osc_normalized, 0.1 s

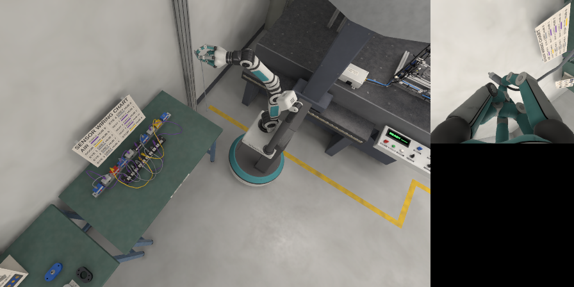R 506 286 1605, 91 36 -21, -35 93 10, 21, tips 0 23 109, 10 -3 144, -16 -18 82, -5 8 143, -23 -7 146. Base. Camera -39 987 2529, 20 -34 -92, -83 -56 3

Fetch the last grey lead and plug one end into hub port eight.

[-0.002, 0.004, 0.000, 0.000, 0.000, 0.000, 0.77, 0.000, 0.000, 0.000, 0.000, 0.000, 0.000, 0.000, 0.000, 0.000, 0.000, 0.000, 0.000, 0.000, 0.000, 0.000, -0.074, 0.065, -0.016]
